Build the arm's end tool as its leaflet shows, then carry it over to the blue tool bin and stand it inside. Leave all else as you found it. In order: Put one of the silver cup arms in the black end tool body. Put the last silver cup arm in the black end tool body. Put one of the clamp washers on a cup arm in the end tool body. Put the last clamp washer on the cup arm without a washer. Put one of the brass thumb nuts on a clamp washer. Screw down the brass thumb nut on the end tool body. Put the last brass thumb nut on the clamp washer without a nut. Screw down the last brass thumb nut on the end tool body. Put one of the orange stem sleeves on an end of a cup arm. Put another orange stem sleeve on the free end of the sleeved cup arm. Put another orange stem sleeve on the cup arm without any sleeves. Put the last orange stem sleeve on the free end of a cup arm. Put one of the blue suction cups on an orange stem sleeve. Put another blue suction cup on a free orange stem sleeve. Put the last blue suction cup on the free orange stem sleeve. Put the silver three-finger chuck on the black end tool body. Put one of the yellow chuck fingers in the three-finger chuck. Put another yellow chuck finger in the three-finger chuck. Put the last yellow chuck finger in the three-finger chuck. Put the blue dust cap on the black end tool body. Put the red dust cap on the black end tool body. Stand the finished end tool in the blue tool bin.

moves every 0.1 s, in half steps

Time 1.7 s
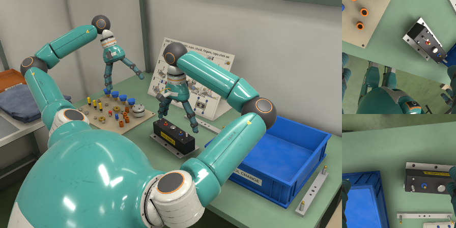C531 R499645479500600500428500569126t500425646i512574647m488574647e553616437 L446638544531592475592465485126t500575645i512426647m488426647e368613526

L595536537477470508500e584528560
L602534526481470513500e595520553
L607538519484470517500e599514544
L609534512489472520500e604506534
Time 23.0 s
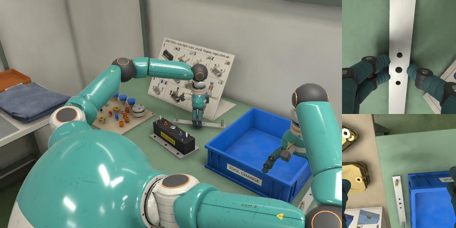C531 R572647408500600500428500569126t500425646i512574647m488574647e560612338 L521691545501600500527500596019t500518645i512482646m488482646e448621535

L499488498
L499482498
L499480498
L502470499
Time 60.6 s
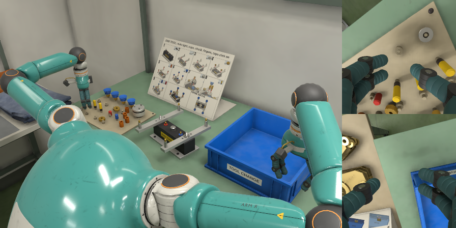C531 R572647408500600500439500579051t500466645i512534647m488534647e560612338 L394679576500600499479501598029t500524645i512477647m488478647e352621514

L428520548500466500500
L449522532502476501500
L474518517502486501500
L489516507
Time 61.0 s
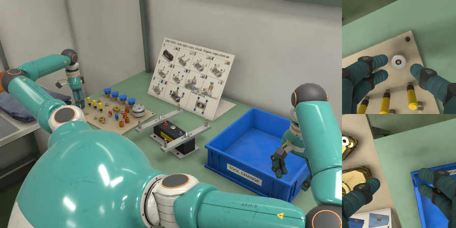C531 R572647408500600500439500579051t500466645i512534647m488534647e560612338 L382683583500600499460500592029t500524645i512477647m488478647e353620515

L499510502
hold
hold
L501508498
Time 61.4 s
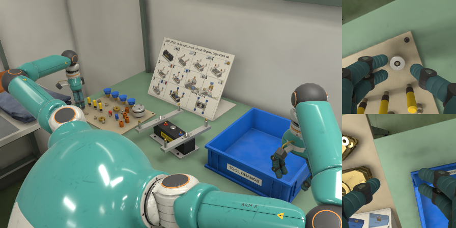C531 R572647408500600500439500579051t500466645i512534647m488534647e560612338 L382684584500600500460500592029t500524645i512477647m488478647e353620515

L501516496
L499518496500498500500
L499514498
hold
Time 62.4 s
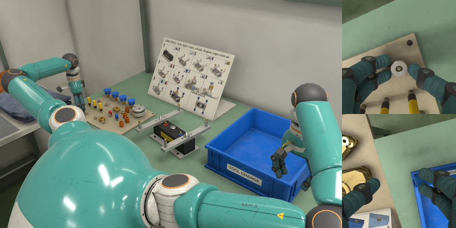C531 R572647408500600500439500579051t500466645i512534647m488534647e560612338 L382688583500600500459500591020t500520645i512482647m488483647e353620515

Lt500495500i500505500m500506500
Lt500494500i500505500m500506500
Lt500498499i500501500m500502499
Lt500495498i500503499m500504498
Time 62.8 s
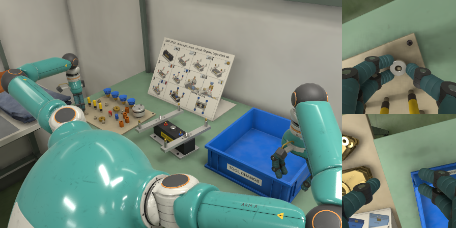C531 R572647408500600500439500579051t500466645i512534647m488534647e560612338 L382688583500600500459500591015t500518646i512485647m488486648e353620515

Lt500492496i500505497m500506497
Lt500490496i500507497m500508497
hold
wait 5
L501498502
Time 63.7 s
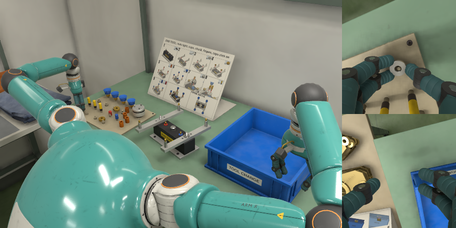C531 R572647408500600500439500579051t500466645i512534647m488534647e560612338 L382688583500600500459500591013t500516645i512485646m488487647e353620515

L501496502
L500484500
L502468499
L512456491500506500500e495506495
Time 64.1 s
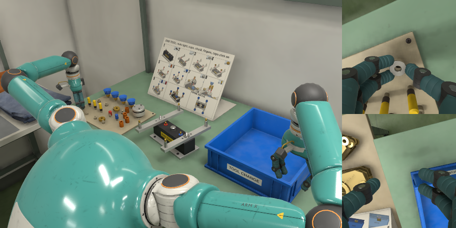C531 R572647408500600500439500579051t500466645i512534647m488534647e560612338 L382685583500600500459500591013t500516645i512485646m488487647e352620515

L531450477500516500500
L557460464500526500500
L581478455500534500500
L594488450498536501500
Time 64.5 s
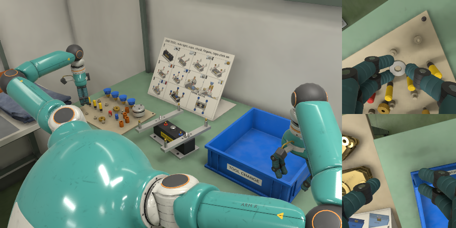C531 R572647408501600500439500579051t500466645i512534647m488534647e560612338 L391676577500600501473500596013t500516645i512485646m488487647e352620514

L598490447498536501500
L600488446498538499500e520496521
L599486444498538499500e528494528
L601486444498538499500e537484531
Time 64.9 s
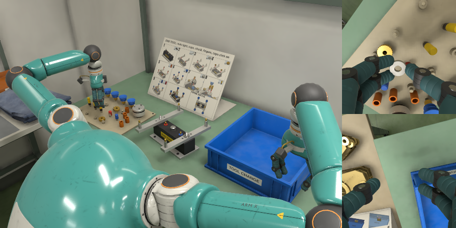C531 R572647408501600500439501579051t500466645i512534647m488534647e560612338 L413674566500600500501500600013t500516645i512485646m488487647e357619519

L601488446498538501500e545482536
L600488446500538500500e552480538
L600488446499538498500
L598490449498536499500
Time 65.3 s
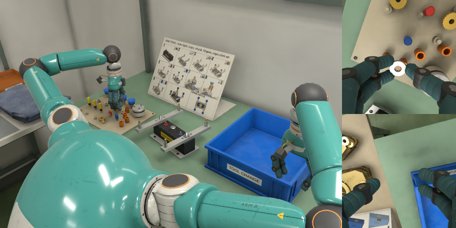C531 R572647408501600500439501579051t500466645i512534647m488534647e560612338 L435671554499600500530501595013t500516645i512485646m488487647e368614527

L601490450498538499500
L603488452499538498500
L601486452500536500500e590468528
L599484453498536501500
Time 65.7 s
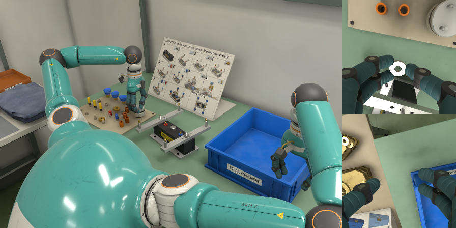C531 R572647408501600500439501579051t500466645i512534647m488534647e560612338 L457669543499600499555501583013t500516645i512485646m488487647e386608534

L597482453498536499500
L582488459499532498500
L560490469499524498500
L538494479500516500500
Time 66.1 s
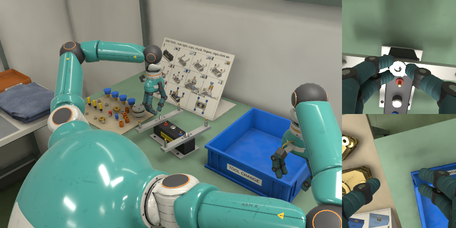C531 R572647408501600500439501579051t500466645i512534647m488534647e560612338 L478665533499600499576502565013t500516645i512485646m488487647e404604537

L521498486500508500500
L509500494499504498500
hold
hold
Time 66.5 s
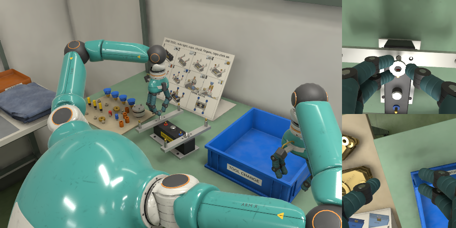C531 R572647408500600500439500579051t500466645i512534647m488534647e560612338 L481665531499600499578502562013t500516645i512485646m488487647e407604537

L500500500
hold
L500502500
L498506501501500502500
L499508502
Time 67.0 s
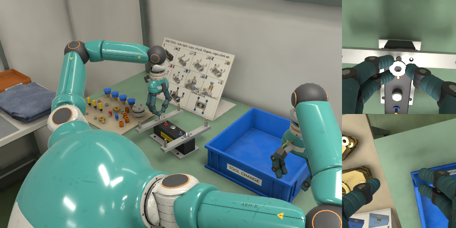C531 R572647408500600500439500579051t500466645i512534647m488534647e560612338 L480666531498600499578502562013t500516645i512485646m488487647e407604537

L501508502
L501508502
L500510500
L500508500
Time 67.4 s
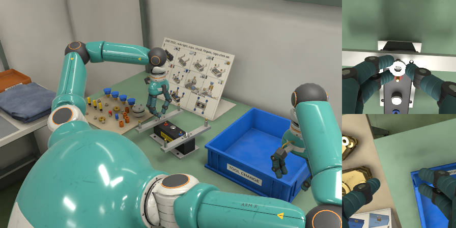C531 R572647408500600500439500579051t500466645i512534647m488534647e560612338 L480668531498600499578502562013t500516645i512485646m488487647e407605538

L500504500
L500502500
L499502498e501494498
L501502498
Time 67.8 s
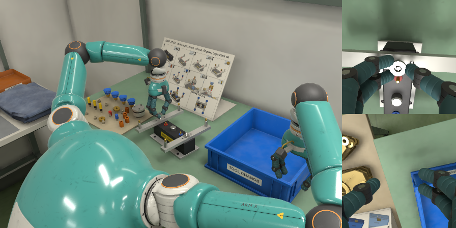C531 R572647408500600500439500579051t500466645i512534647m488534647e560612338 L480668531498600499578502562013t500516645i512485646m488487647e407604538

L501502498
L502504499
L502504499
L502504499
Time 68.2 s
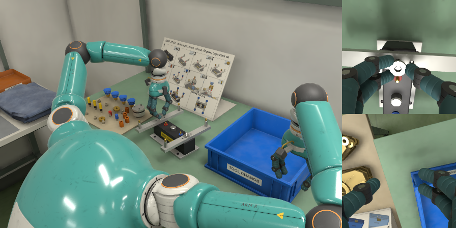C531 R572647408500600500439500579051t500466645i512534647m488534647e560612338 L481669531498600499578502562013t500516645i512485646m488487647e408604538

L501504502
L501504502
L499506502
L499508502t500492498m500509497
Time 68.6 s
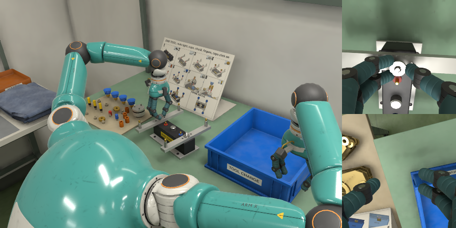C531 R572647408500600500439500579051t500466645i512534647m488534647e560612338 L481670531498600499578502562013t500516645i512485646m488487647e408605538

L501508502
L500500500
L500496500
hold
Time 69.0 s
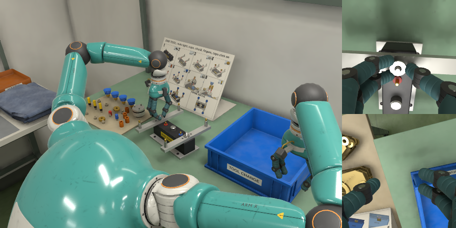C531 R572647408500600500439500579051t500466645i512534647m488534647e560612338 L481670531498600499578502562013t500516646i512486646m488487647e408605538

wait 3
Lt500493497i500505498m500507497
L501500502t500498499i500502499m500503499
Lt500501500i500499500m500499500
Lt500502500i500498500m500498500
Lt500503500i500497500m500497500
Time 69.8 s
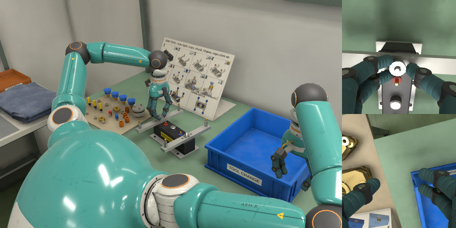C531 R572647408500600500439500579051t500466645i512534647m488534647e560612338 L481670532498600499578502562017t500518646i512484646m488484647e408605538

Lt500504500i500496500m500497500
Lt500510500i500490500m500488499
Lt500508500i500492500m500488499
Lm500492499
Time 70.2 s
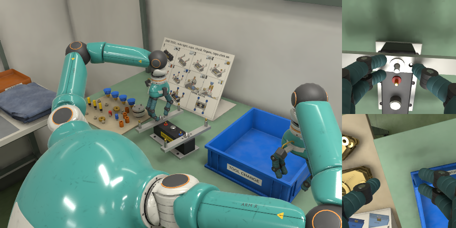C531 R572647408500600500439500579051t500466645i512534647m488534647e560612338 L481670532498600499578502562035t500527646i512475647m488474647e408605538

Lm500498500
Li500499500
hold
L498498501
L492490502
L481482505500502500500
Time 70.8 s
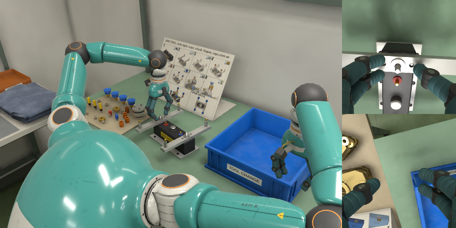C531 R572647408500600500439500579051t500466645i512534647m488534647e560612338 L480670532498600499578502562037t500528646i512474647m488473647e407605538

L455486516500504500500
L429498527500506500500
L409508533500510500500
L398510536500512500500
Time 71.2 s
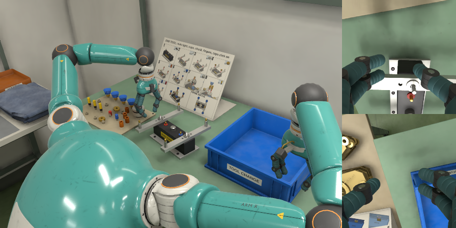C531 R572647408500600500439500579051t500466645i512534647m488534647e560612338 L466668537499600499581502558037t500528646i512474647m488473647e392607536

L394512543502510499500
L395514547500510500500
L395514549500512500500
L395512549500512500500
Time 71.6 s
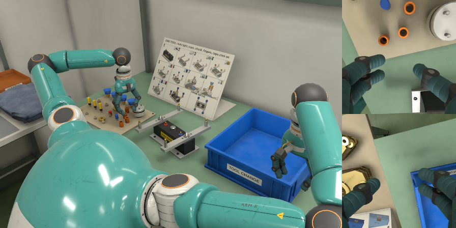C531 R572647408500600500439500579051t500466645i512534647m488534647e560612338 L443671547500600499586501551037t500528646i512474647m488473647e371613529

L392510546502510499500
L394510543502510499500e431526450
L397520540500510500500e442526453
L408532537500510500500e456520460
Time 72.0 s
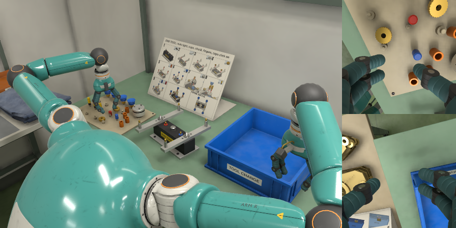C531 R572647408500600500439500579051t500466645i512534647m488534647e560612338 L422673555501600500589500545037t500528646i512474647m488473647e356619518

L440544524501508502500e475512476
L478548510
L499536502502502501500
L504520499
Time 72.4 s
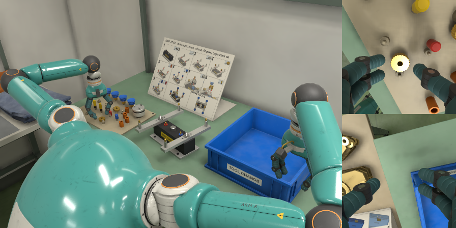C531 R572647408500600500439500579051t500466645i512534647m488534647e560612338 L412683559500600500591500540037t500528646i512474647m488473647e352620515

L502508499
hold
hold
L502512499
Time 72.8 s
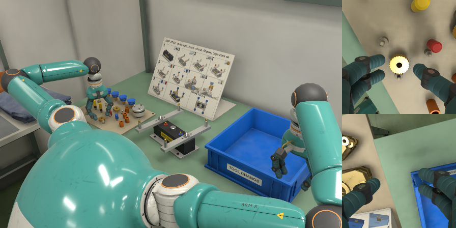C531 R572647408500600500439500579051t500466645i512534647m488534647e560612338 L412684559500600500591500540037t500528646i512474647m488473647e352620515

L502522499499500498500
L502522499
L500514500
hold
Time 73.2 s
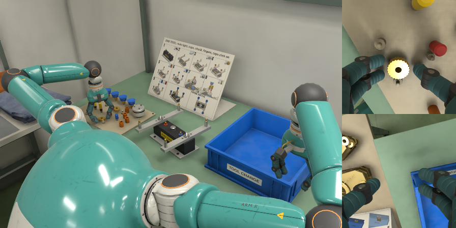C531 R572647408500600500439500579051t500466645i512534647m488534647e560612338 L412688559501600500591499540037t500528646i512474647m488473647e353620515

L500502500
hold
hold
Lt500494499i500504500m500504500
Li500505500m500505500
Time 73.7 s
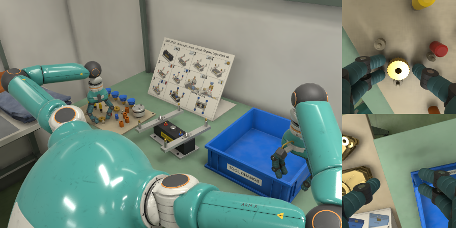C531 R572647408500600500439500579051t500466645i512534647m488534647e560612338 L412689559501600500591499540033t500525646i512476647m488475647e353620515

Lt500494500i500505500m500505500
Lt500495500i500505500m500505500
Lt500495500i500505500m500505500
Lt500500499i500505500m500505500
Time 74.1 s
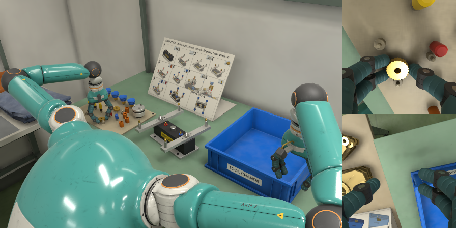C531 R572647408500600500439500579051t500466645i512534647m488534647e560612338 L412689559501600500591499540024t500521646i512480647m488480647e353620515

Lt500496499i500502499m500503499
Lt500489496i500506497m500507497
Lt500483494i500510496m500510496
Lt500483493i500511496m500511496
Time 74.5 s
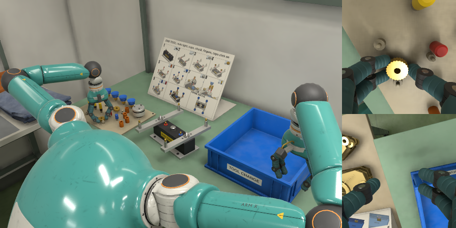C531 R572647408500600500439500579051t500466645i512534647m488534647e560612338 L412689559501600500591499540021t500519645i512481646m488481646e353620515

Lt500484494i500512496m500512496
hold
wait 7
L500494500
L500488500
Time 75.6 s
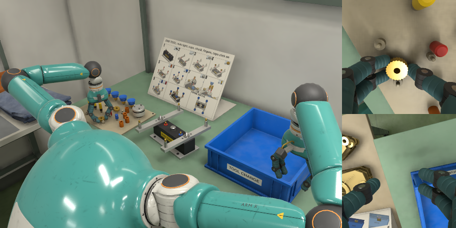C531 R572647408500600500439500579051t500466645i512534647m488534647e560612338 L412688559501600500591500540021t500519645i512481646m488481646e353620515

L500474500
L502458499
L505436497500496500500
L516420490498492501500
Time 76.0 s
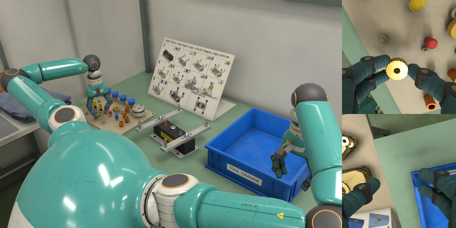C531 R572647408500600500439500579051t500466645i512534647m488534647e560612338 L413679559501600500591499542021t500518645i512481646m488481646e352620515

L547430469499482502500
L579450446501472502500
L596468433500468500500
L601480429498468501500
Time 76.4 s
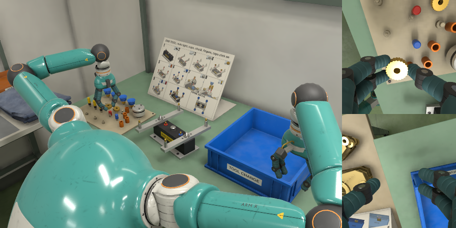C531 R572647408500600500439501579051t500466645i512534647m488534647e560612338 L428667549500600500582500557021t500518645i512481646m488481646e359616520

L605486428498468501500
L607488428498468501500e581470549
L604486431498466501500e590464542
L601484436500466500500
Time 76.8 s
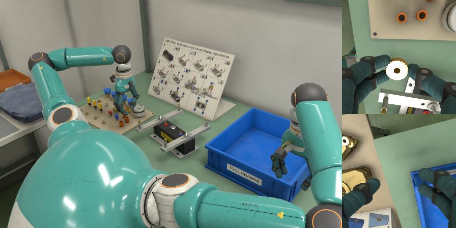C531 R572647408501600500439501579051t500466645i512534647m488534647e560612338 L451664533499600500566501575021t500518645i512481646m488481646e377610531

L603486437498468499500
L610482437498468499500
L610480437498466501500e619460512
L609478436499466498500e617458498
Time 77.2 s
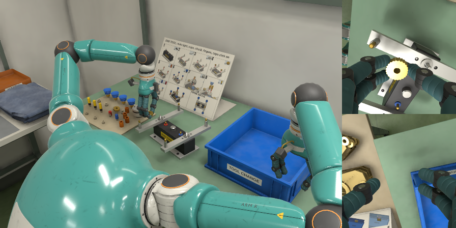C531 R572647408501600500439501579051t500466645i512534647m488534647e560612338 L474660520499600499545502589021t500518645i512481646m488481646e402602536

L605480435499468498500
L602484433498468499500
L597488437499468498500
L588492441500472500500
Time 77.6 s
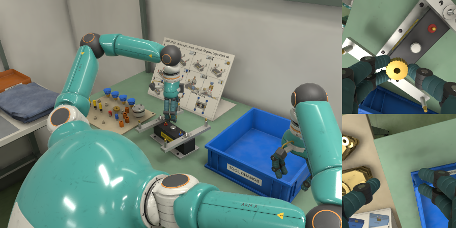C531 R572647408501600500439501579051t500466645i512534647m488534647e560612338 L497657505499600498522502597021t500518645i512481646m488481646e427595532

L563510458500478500500e568490476
L536530478499486498500e538500488
L514530492499494498500
L501520498
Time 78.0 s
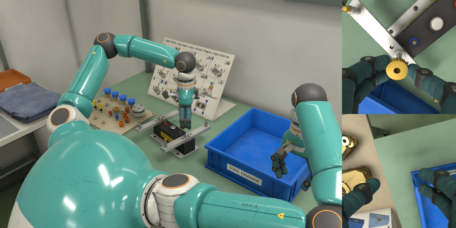C531 R572647408501600500439500579051t500466645i512534647m488534647e560612338 L506661499499600498511502599021t500518645i512481646m488481646e438595529

L498510501
hold
hold
L501504504499500498500
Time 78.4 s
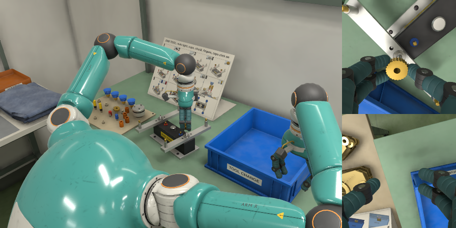C531 R572647408500600500439500579051t500466645i512534647m488534647e560612338 L506662499500600498511502599021t500518645i512481646m488481646e438595529

L502510506
L501516504
L501518502
L501518502
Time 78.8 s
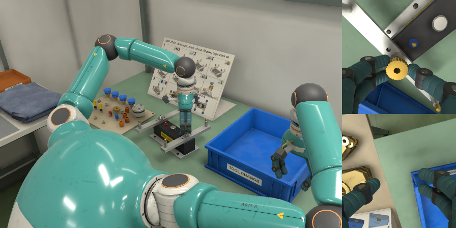C531 R572647408500600500439500579051t500466645i512534647m488534647e560612338 L506666500500600498511502599021t500518645i512481646m488481646e438597530

L501518502
L502518499
L501518502
L501512502
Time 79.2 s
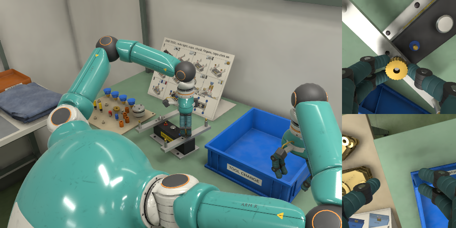C531 R572647408500600500439500579051t500466645i512534647m488534647e560612338 L506669500500600498511502599020t500518645i512480646m488481646e438598530

Lt500487495i500514495m500513495
hold
hold
L503504503500524500500
L503504503500550500500
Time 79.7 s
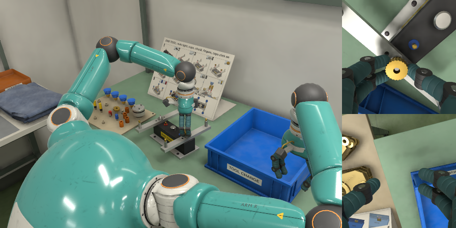C531 R572647408501600500439500579051t500466645i512534647m488534647e560612338 L506669500500600498518502598020t500518645i512480646m488481646e438599531

L504504501500576500500
L506504500500596500500e507514504
L506504500500604500500
L506504500500606500500
